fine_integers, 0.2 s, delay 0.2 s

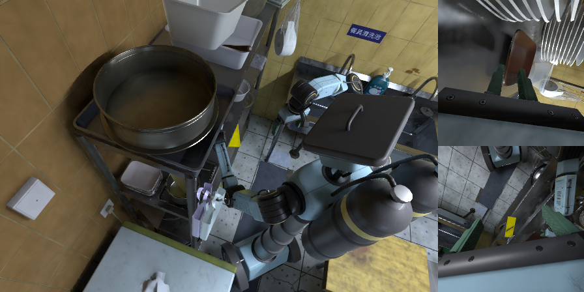R 292 11 393, 0 0 -100, 0 100 0, 110. L 644 160 55, 77 -30 -56, 44 -38 81, 26. Camera -154 595 1222, 47 -28 -83, -42 -91 7
29168,1099,39329,-13,31413,15,11000,64414,16018,5502,19953,10881,7805,2584

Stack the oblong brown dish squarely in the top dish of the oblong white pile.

29171,1105,39327,-12,31415,16,11000,65718,15537,4181,19875,10813,7918,2584
